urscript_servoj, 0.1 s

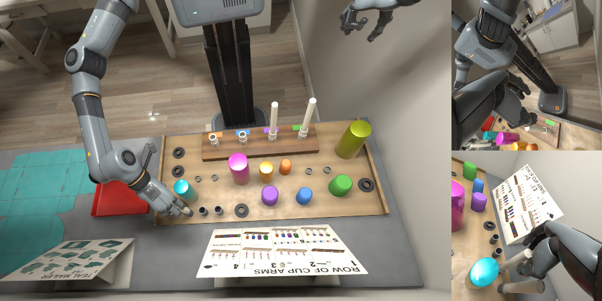R joints 40 54 -46 67 -88 46 142, 643 -231 212, 0 1 -100, 76 65 1, 40, tips 16 19 123, 26 75 124, 6 75 124, -13 40 66. L joints 71 116 -78 110 -45 103 49, 324 360 472, 2 0 -100, 77 64 1, 42, tips 17 -17 124, 26 -76 125, 6 -76 125, -13 -41 67. Torso joints 820. Base. Camera 848 23 948, -44 -9 -89, 9 99 -14
servoj([0.6949, 0.9424, -0.8016, 1.1619, -1.5429, 0.7942, 2.4845]) # right
rq_move(149) # right
set_thumb([0.016, 0.019, 0.123]) # right
set_index([0.026, 0.075, 0.124]) # right
set_middle([0.006, 0.075, 0.124]) # right
set_ring([-0.013, 0.040, 0.066]) # right
servoj([1.2354, 2.0230, -1.3593, 1.9188, -0.7826, 1.8021, 0.8588]) # left
rq_move(143) # left
set_thumb([0.017, -0.017, 0.124]) # left
set_index([0.026, -0.076, 0.125]) # left
set_middle([0.006, -0.076, 0.125]) # left
set_ring([-0.013, -0.041, 0.067]) # left
set_torso([0.820])
set_base([0.000, 0.000, 0.0000])

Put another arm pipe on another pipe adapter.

servoj([0.6942, 0.9405, -0.8021, 1.1600, -1.5434, 0.7924, 2.4834]) # right
rq_move(157) # right
set_thumb([0.017, 0.021, 0.123]) # right
set_index([0.026, 0.073, 0.124]) # right
set_middle([0.006, 0.072, 0.124]) # right
set_ring([-0.013, 0.041, 0.066]) # right
rq_move(142) # left
set_index([0.027, -0.077, 0.125]) # left
set_base([0.000, 0.000, -0.0004])
